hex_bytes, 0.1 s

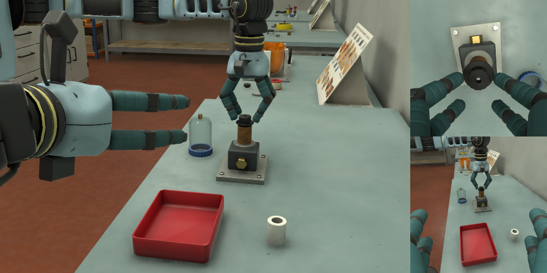R -91 147 463, 35 24 91, 93 1 -36, 112, tips 19 -66 131, 19 66 131, -19 66 131, -19 -66 131. L 88 283 890, 0 100 0, -95 0 32, 32, tips 18 24 131, 19 -24 131, -19 -24 131, -19 24 131. Base. Camera 410, 0 35 93, 100 0 0

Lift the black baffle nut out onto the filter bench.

8008008008008008000008008008008008008008008008008008008008008057FF80A7FB7BDDE08008238018007DC8008007DC801800822801800800800
